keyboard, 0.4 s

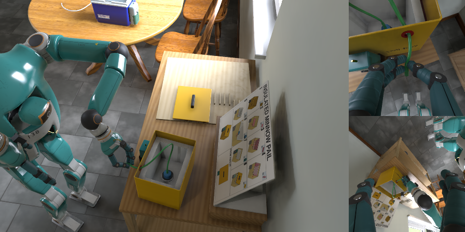R -384 719 417, 22 95 22, -71 0 71, 126, tips 0 -75 146, 12 74 147, -12 74 147. L -177 983 576, 45 86 -23, -52 5 -85, 1, tips 0 9 146, 12 -8 148, -12 -10 147. Base. Camera 1942, 0 77 64, 100 0 0

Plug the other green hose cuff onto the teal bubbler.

L> a11 r2 w7 i3 e5 j4 x1 thumb 0 -1 0 index 0 2 -1 middle 0 1 -1
